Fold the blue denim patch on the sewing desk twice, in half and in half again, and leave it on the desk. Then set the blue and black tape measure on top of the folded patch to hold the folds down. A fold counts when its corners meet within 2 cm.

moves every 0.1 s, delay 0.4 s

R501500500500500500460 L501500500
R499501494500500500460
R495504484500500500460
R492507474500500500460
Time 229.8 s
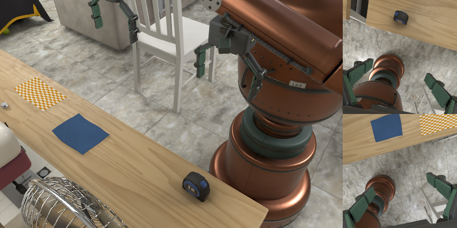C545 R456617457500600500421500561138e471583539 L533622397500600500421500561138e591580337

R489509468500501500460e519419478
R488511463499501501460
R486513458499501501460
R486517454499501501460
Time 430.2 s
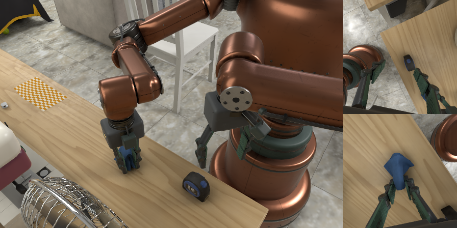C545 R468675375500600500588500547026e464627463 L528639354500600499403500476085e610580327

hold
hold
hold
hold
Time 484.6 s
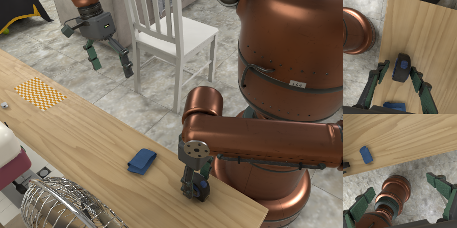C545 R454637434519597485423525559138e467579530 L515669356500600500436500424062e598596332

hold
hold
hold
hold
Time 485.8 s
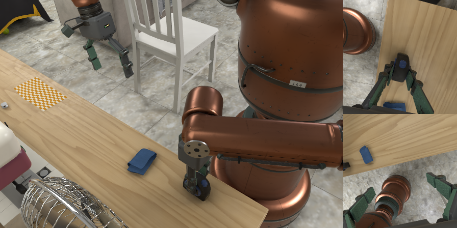C545 R454637434519597485423525559138e467579530 L515669356501600500436500424032e598596332

L500494500
L500486501
L499475502
L498469504
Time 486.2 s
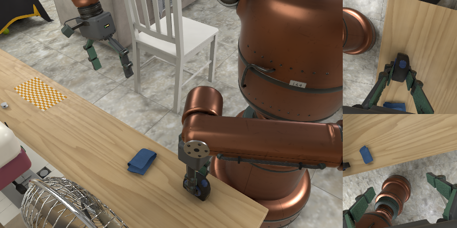C545 R454637434520597485423525559138e467579530 L515669356501600500436500424031e598596332

L496474504500503500500
L493485505500507500500
L491493506500511500500
L489495507500513500500
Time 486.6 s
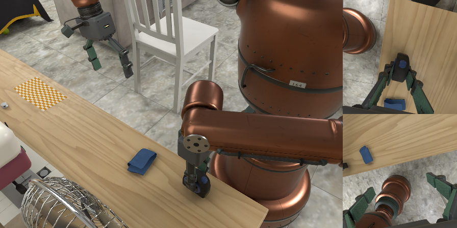C545 R454637434520597485423525559138e467579530 L514663357500600500436500424032e598593332

L487495508500514500500
L486495508500515501500
L485496509500516501500
L484496510499517501500
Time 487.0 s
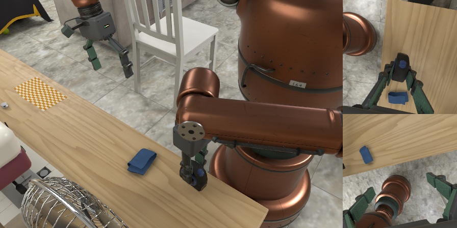C545 R454637434520597485423525559138e467579530 L512659358501600500429500430032e596591333

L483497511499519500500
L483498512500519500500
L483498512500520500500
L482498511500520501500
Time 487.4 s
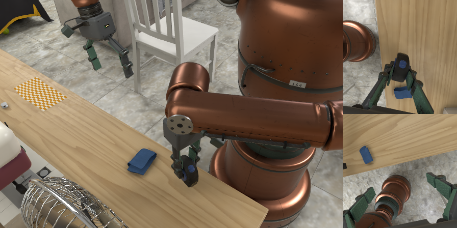C545 R454637434519597485423524559138e467579530 L506658362500600500416500446032e589590337

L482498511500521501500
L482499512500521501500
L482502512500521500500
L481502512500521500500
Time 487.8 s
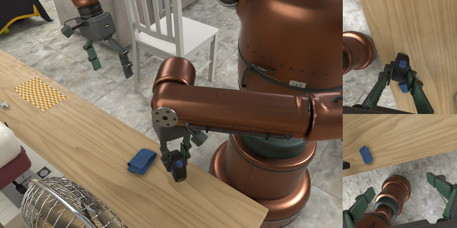C545 R454637434519597485423524559138e467579530 L500657365501600500406501465032e585590341

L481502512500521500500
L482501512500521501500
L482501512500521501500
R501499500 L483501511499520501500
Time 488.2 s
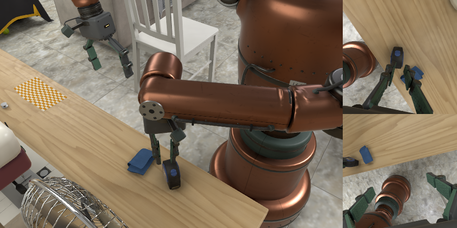C545 R454637434519597485423524559138e467579530 L493658370501600500400501494026e577591348

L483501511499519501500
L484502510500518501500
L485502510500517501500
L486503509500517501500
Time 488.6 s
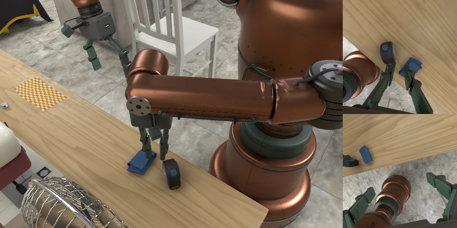C545 R454637434519597485423524559138e467579530 L486658374501600500402501519026e571591355

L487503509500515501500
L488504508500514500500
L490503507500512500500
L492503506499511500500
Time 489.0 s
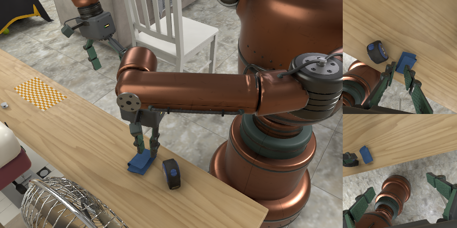C545 R454637434519597485423524559138e467579530 L480659377500600500408500540026e566592362

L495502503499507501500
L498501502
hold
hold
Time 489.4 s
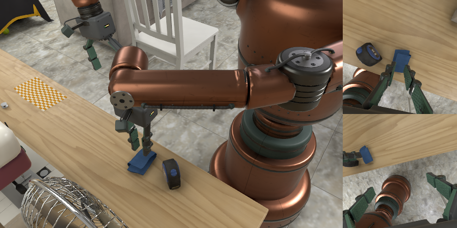C545 R454637434519597485423525559138e467579530 L476660380500600500416500554026e562593368

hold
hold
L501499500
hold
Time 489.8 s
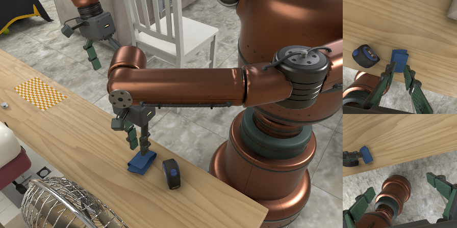C545 R454637434520597485423525559138e467579530 L476661380500600499418500557026e562593369

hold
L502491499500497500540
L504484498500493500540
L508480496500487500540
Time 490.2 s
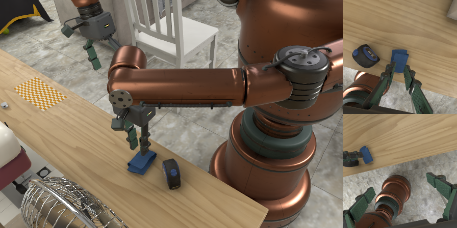C545 R454637434520597485423525559138e467579530 L476661380500600499418500557026e562593368

L512482493500483500535
L516486489500479500500
L519489487501478500500
L523493485501477500500
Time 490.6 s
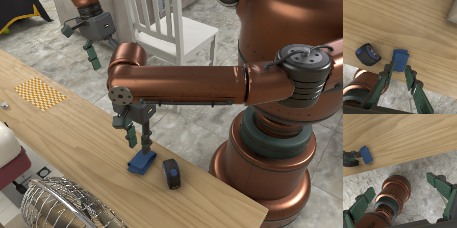C545 R453637434520597485423525559138e467579530 L476657380500600499415500552037e562591368

L525495484501477500500
L525497484500477500500
L525499484500478499500
L524502485500478499500
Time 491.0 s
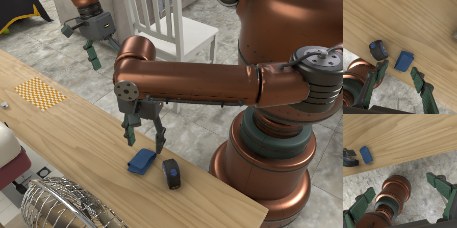C545 R454637434520597485423525559138e467579530 L483652376499600499404500526068e568588359

L523504486501478499500
L520505489501478500500
L516506491500480500500
L512509495500484499500
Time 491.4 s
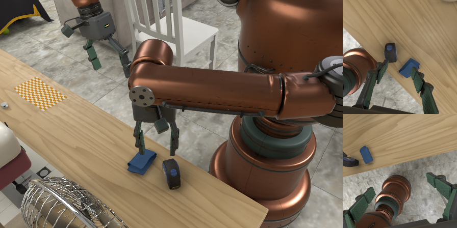C545 R454637434520597485423525559138e467579530 L490652371499600499400499502068e574587351

L508512497500488499500
L504516498
L502519498500497500500
L501522499
